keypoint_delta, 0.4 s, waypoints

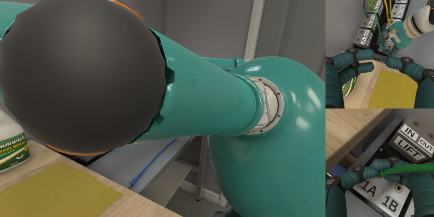R -294 360 589, -72 69 11, -12 -28 95, 0, tips 0 -9 127, 12 -3 126, -12 13 130. L -275 167 482, -3 70 72, 94 27 -22, 16, tips 0 17 130, 12 -16 131, -12 -16 131. Base. Camera 1262, 1 33 94, 100 -3 0

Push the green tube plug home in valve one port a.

R499499501502505488499498513t500492503i500519504m500502501 L499499500496499502504502500t500500500i500500500m500500500 B500500500
